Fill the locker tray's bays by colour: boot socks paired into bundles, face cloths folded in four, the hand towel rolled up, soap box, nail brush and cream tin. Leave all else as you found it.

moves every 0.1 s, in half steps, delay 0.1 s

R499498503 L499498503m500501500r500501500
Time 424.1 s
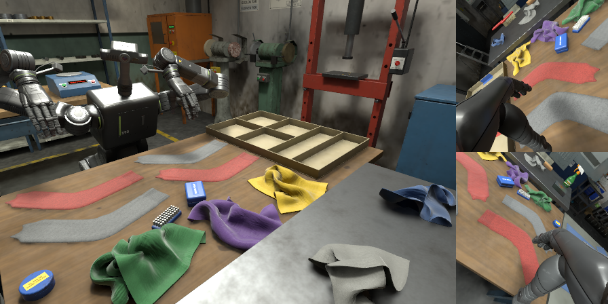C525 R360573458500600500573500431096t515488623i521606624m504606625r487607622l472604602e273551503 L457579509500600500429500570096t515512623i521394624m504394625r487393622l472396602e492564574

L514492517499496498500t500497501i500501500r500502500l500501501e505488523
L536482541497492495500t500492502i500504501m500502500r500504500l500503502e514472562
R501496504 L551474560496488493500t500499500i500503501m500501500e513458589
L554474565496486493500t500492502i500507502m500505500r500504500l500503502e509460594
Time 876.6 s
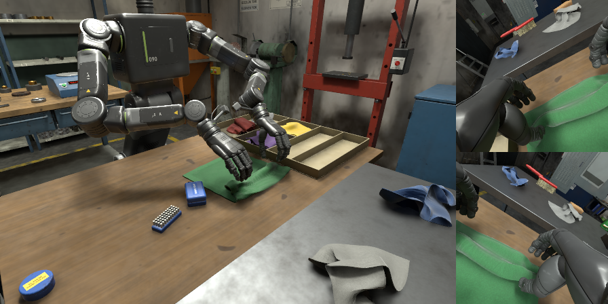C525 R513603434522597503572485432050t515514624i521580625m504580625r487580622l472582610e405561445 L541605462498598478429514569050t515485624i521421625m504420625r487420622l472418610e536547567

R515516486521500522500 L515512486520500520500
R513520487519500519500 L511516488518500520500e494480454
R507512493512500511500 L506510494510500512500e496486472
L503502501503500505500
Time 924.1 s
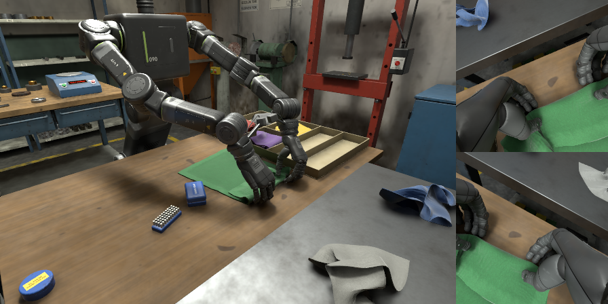C525 R528614425501592539570527434019t515529624i521564626m504564626r488563622l473566609e439546454 L549616447462592498431473567019t515470624i521436625m504436626r487436622l472435610e519543534

R494488502t500498500i500502500m500502500r500503500l500502500 L498488504t500503500i500497500r500497500l500496500
R491478504493498497500t500497500i500503500m500502500r500503500l500502500 L495476508496502493500t500503500i500497500m500497500r500497500l500497500
R488468508486498493500t500497500m500502500l500503500 L492466513491502487500t500502500
R480462510483500489500m500503500r500502500e436522463 L490464521489500483500t500502500i500498500m500498500r500498500l500498500e549502564
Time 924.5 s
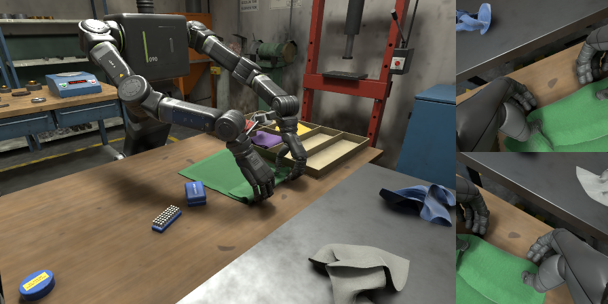C525 R527612425501593537570525434025t515527624i521567625m504567625r488567622l473569609e437548453 L549614447464593497431475568026t515473624i521433625m504433625r487432622l472430610e522543537

R474462515483500489500i500501500r500501500 L486464523492500484500
R465470513482498490500 L485470531492502481500m500499500
R461480513483498492500 L482480538492502481500
R457488514481500493500 L482490545492500481500
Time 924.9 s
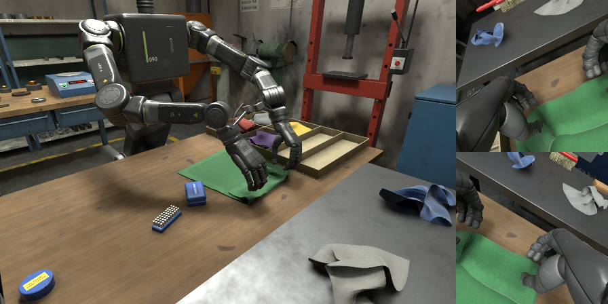C525 R521605426509597523572509431030t515524624i521569625m504570625r488570622l472572609e422552446 L547607453478597491429491570029t515475624i521431625m504431625r487430622l472428609e531543551

R454492518481500493500 L481490548492500481500
R454494521481498493500 L479492549495500482500
R455494519481498493500 L482494545495500482500
R470496512488500496500 L488496529
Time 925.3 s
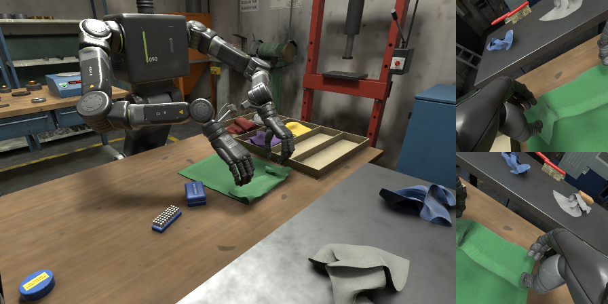C525 R512603429514599509573496431030t515524624i521569625m504570625r488570622l472572609e409557443 L543605462492599486428504570030t515475624i521431625m504431625r487430622l472428609e535546563

L495498510498502497500
L500498500
hold
hold
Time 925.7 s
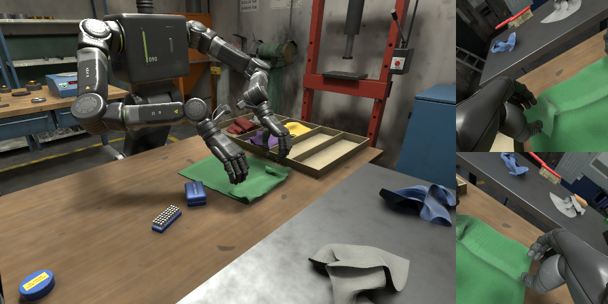C525 R510603430515599505572492431030t515524624i521569625m504570625r488570622l472572609e405558443 L543605465495599485429508570030t515475624i521431625m504431625r487430622l472428609e536547568

hold
R497496502 L497496502
R497496502 L497496502
hold
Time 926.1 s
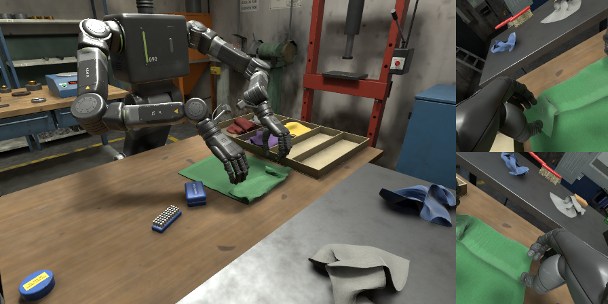C525 R510603430515599505572493431030t515524624i521569625m504570625r488570622l472572609e405558443 L543605465495599485429508570030t515475624i521431625m504431625r487430622l472428609e536547568

hold
R501506502502496499500m500499500 L499506498500492500500
R504516499502494499500t500501500m499500500l500499500 L498516494500486500500t500499500
R505522497502494499500m500499500 L495522492498482501500t501500500
R508522497502494496500 L497520492498482501500
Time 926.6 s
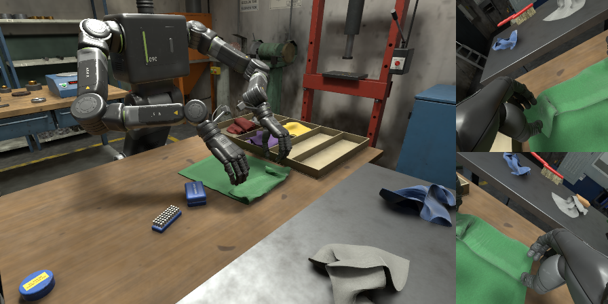C525 R510605430515599506574493433029t515524624i521569625m504569625r488570622l472572609e405559443 L543606464496599484426507566030t515475624i521431625m504431625r487430622l472428609e534548566

R508520497502494496500 L496520493500482500500e485512481
R508520497501494497500r500499500 L497520495500484500500r500501500l500501500e487510480
R503518498i500499500 L498518497t500496500i500502500m500501500
R498516501502498499500 L500518500500496500500t500499500i500501500
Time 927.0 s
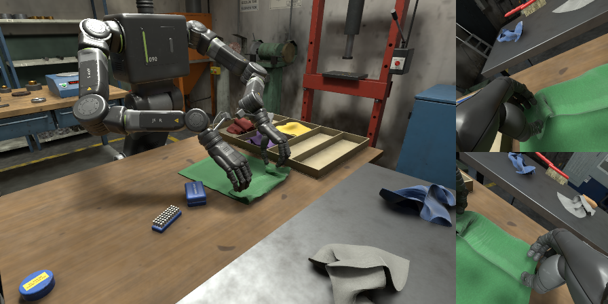C525 R512610429517598509577493436028t515525624i521569625m504569625r488569622l472571609e406559444 L542611462497599483418507556029t515475624i521431625m504431625r487430622l472429609e531551562

R498514504 L498514501t500496500i500502500r500505500l500505500
R498516501500500500500i500501500l500499500 L498516504t499500500i501500500r500502500l501502500
R498514501i500499500m500499500 L499516503t499501500r500499500l501499500
R497512502 L499514503
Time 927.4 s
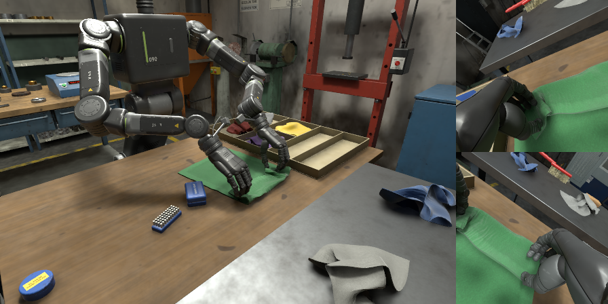C525 R512613429517598509577493437028t515525624i521568625m504569625r488569622l472571609e406561445 L542614462497599483417507555025t516472624i521433625m504432625r487433622l472432610e530553561

R497508502t500503500r500495500l500495500 L498506501
Rt500507499i500497500m500498500r500494500 Li499500500
Rl500495500 Lt500502500
Rt500506498i500497499m500498499r500497500 Lt500500501i500502500m500503500r500502500l500502500
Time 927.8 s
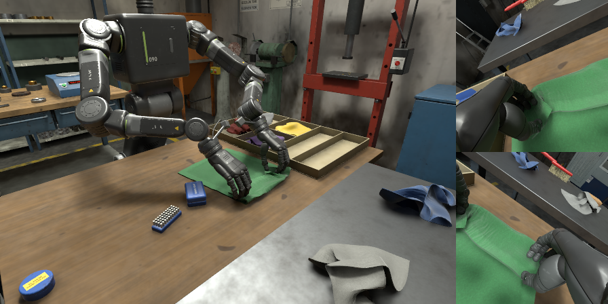C525 R512616429517598509577493437026t515527624i521567625m504568625r488566622l472568609e406561445 L542617462497599483417507555026t515473624i522432625m504432625r487432622l473429610e529554561

Rt500507498i500496499m500497499r500497500l500497500 Lt500496500i500502500m500502500r500506500l500506500
Rt500504499i500498499 L500500500t501490498i500505499m500503499
Ri500499500 Lt501485496i500507499m500504499r500505500l500505500
Rt500500501 Lt501491497i500505499m500503499l500503500
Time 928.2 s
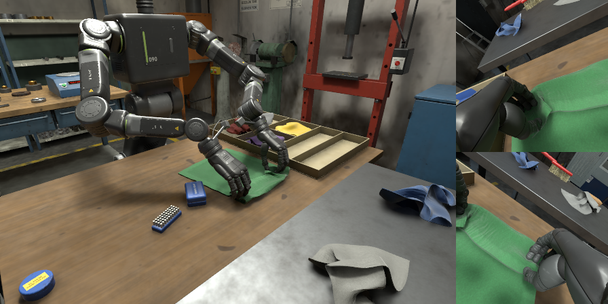C525 R512616429517598509577493437014t515535622i521563624m504565624r488561622l472563609e406561445 L542617462497599483417507555021t515470624i521435625m504434625r487436622l473434610e529554561

Rt500499501 Lt500498500i500501500r500503499
Rt500503500i500498500m500499500r500499500l500499500 Lt500501501i500501500l500502500
Rt500505499i500497500m500498500 Lt500502501i499500500m500501500r500502500
Rt501510497i500494499m500496500r500498500 L499500503t500495499i500503499m500503500r500502500l500502500
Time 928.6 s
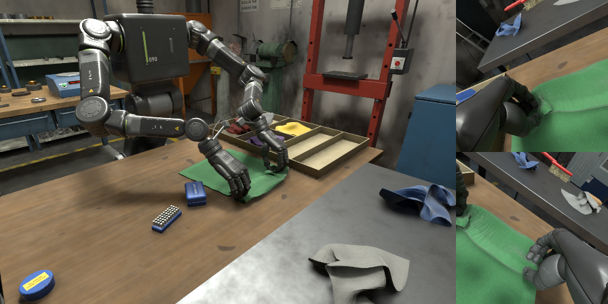C525 R512616429517598509577493437013t515535623i521562624m504564624r488561622l472562609e406561445 L542617462497599483417507555010t516462622i521439624m504437624r487439621l473438610e529554561

Rt501511496i500493498m500495499l500498500 Lt501493498i500504499r500502500
Rt502515494i500491497m500494498r500498500 Lt501486495i500508498m500505499
Rm500495499r500498500l500498500 Lt501486495i500508498m500505499r500502500l500502500
R501498502t502518492i499490496m500494498 Lt502482492i499511496m500507498r500502500
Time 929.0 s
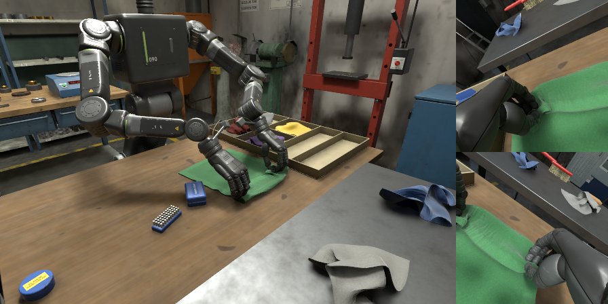C525 R512616429517598509577493437002t516542621i521558624m504560624r488559622l472560609e406561445 L542617462497599483417507555003t516458621i521441624m504440624r487441622l473439610e529554561

Rt502519491i499489496m500494498r500498500l500499500 Lr500502500l500502500
Rt502520491i499488496m500493498l500498500 Lt502480490i499513495m500506498r500502500l500502500
Ri499487496 Li500514495m501506498r500502500
R499500503t502520490i499486495r500498500 L498500501t503479490l500502500
Rt503521490m500492498l501498500 Lm501506498
R498500501i500485494m501492497r500498500 Li499515495m500506498r500501500
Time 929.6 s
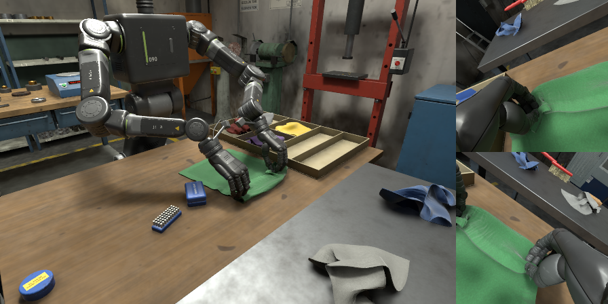C525 R512616429517598509577493437001t516542622i520558624m504559624r488556622l472558609e406561446 L542617462498599483417507555000t517457622i522441624m504442624r487444621l473443610e529554561

Rt503522489 Lt502479489m500507497r500502500l500501500
Rm501492497r500498500l500499500 Lt502478489
Li498516494m500507497r500502500l500502500
hold
Rt502523489 Lt502477489
hold
R498496501l500499500 L498496501499502498500
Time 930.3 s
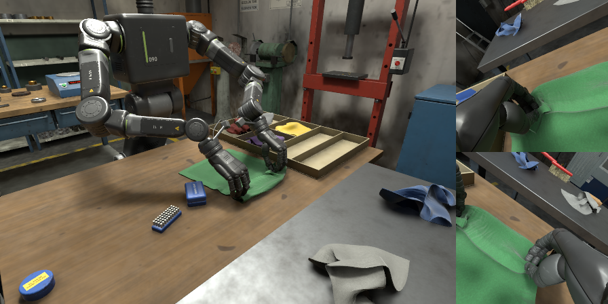C525 R512616429517598509577493437001t516542622i521558625m505558625r487554622l473556609e406561446 L542617462498599483417507555000t516457622i520442625m504443624r487447621l472445610e529554561

R500488500497502499500 L501488502499506496500m501507497r500501500
R501480497494504499500i499484494m500491496 L504482499503510493500t503477488i500517493
R501478494493504500500 L509478499505512492500
R502476492492502498500 L509476496502512492500
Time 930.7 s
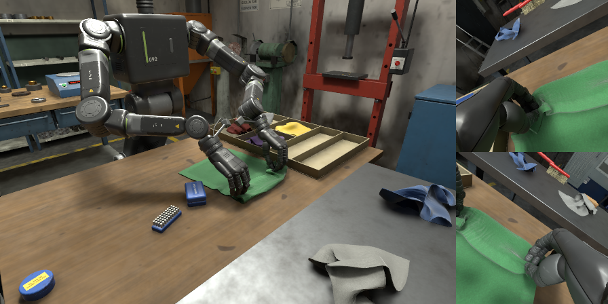C525 R512614429517598506576491436001t516542622i522558625m504559625r488553622l473555609e406561445 L543615462500599485420509559000t517457622i522442625m504444624r487448621l472445610e530553562

R504478488491504497500t502524489r500499500e504492495 L511478495499510491500m500507497l500501500
R505482485491506497500 L513480491498512489500
R505484485491506497500l500499500 L518482491500512488500
R506486484491506497500t502524488i498483493m500490496 L519486492500512488500
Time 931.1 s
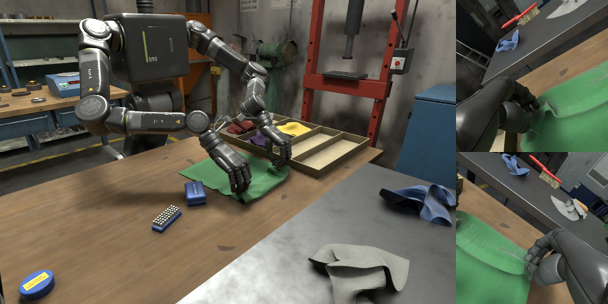C525 R513610426519598499574485434001t517543622i522558625m504559625r488552622l473555609e406560445 L546611460506599484426515566000t518456622i523442625m504445624r487448621l472446610e532551562

R507486481491504497500 L521486491497512488500
R509488480490504495500 L522488493497510488500
R510490482488504493500i497483493r500499500 L521492491495508489500t501477488
R511494483488502493500 L518494488494506487500e501496494
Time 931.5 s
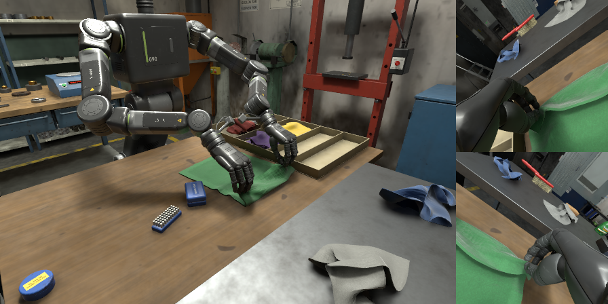C525 R515608422521597493571479433000t517543622i523558625m503559626r488552622l472554609e407560445 L551609458512598483432521571000t518456622i523442625m504445624r487448621l472446610e533549562

R511498481488500493500m501490496 L518498488494504487500
R513498480488500493500 L520498487494504487500
R515498479488502493500i499482493 L519500485494504487500
R512498482490502495500l500499500 L516498487495504489500
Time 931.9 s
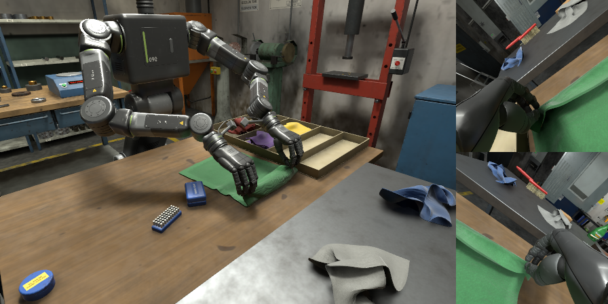C525 R518607416527595484569470435000t516543622i521558625m503558626r488551622l473554609e409561446 L556609455521595478438531572000t518456622i523442625m504445624r487448621l472446610e532549561

Rm501490495 L508498495497502492500
Rt503525488
R498498501499500498500
hold
